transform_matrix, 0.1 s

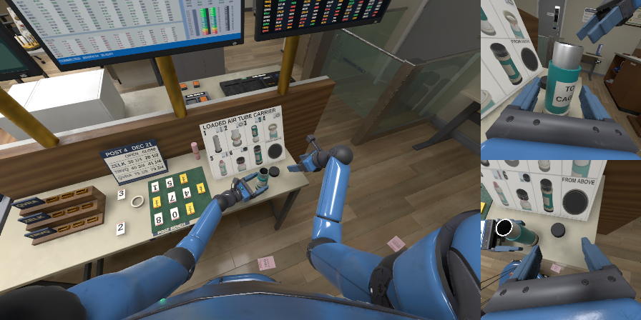R 572 -301 174, 48 34 -81, 60 -80 1, 77. L 552 -143 74, 46 -88 -7, -89 -46 0, 76. Base. Camera 105 -7 848, 60 -5 -80, -9 -100 0
right matrix: 0.645 0.597 0.477 0.572 0.488 -0.802 0.345 -0.301 0.588 0.010 -0.809 0.174; gripper: 0.077
left matrix: 0.028 -0.886 0.463 0.552 -0.060 -0.464 -0.884 -0.143 0.998 -0.003 -0.066 0.074; gripper: 0.076
base: 0.000 0.000 0.000

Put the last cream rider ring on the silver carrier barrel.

right matrix: 0.645 0.597 0.477 0.572 0.488 -0.802 0.344 -0.301 0.588 0.011 -0.809 0.175
left matrix: 0.036 -0.886 0.463 0.535 -0.074 -0.464 -0.882 -0.101 0.997 -0.003 -0.082 0.077
